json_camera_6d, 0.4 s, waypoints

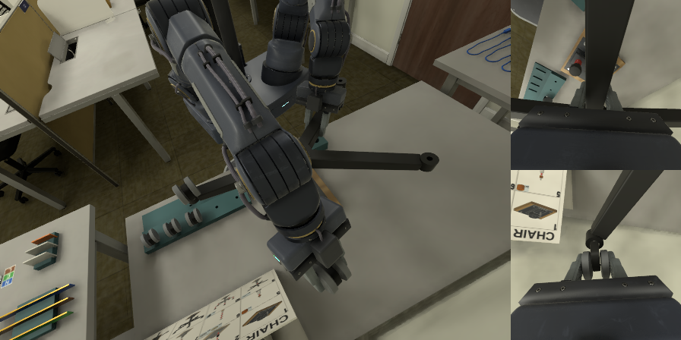R 119 166 379, 44 75 49, 76 -60 24, 43. L 166 -113 647, 4 74 67, 82 36 -44, 32. Base. Camera 1426, -18 -57 -80
{"right": {"position": [0.119, 0.166, 0.379], "rotation": [-0.473, -0.268, 0.839, 0.764, -0.599, 0.240], "gripper": 0.043}, "left": {"position": [0.166, -0.113, 0.647], "rotation": [0.565, -0.567, 0.599, 0.824, 0.355, -0.441], "gripper": 0.032}, "base": [0.000, 0.000, 0.000]}

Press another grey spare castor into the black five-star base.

{"right": {"position": [0.118, 0.166, 0.379], "rotation": [-0.474, -0.267, 0.839, 0.770, -0.588, 0.248], "gripper": 0.060}, "left": {"position": [0.165, -0.114, 0.646], "rotation": [0.569, -0.565, 0.597, 0.821, 0.360, -0.442], "gripper": 0.000}, "base": [0.000, 0.000, 0.000]}
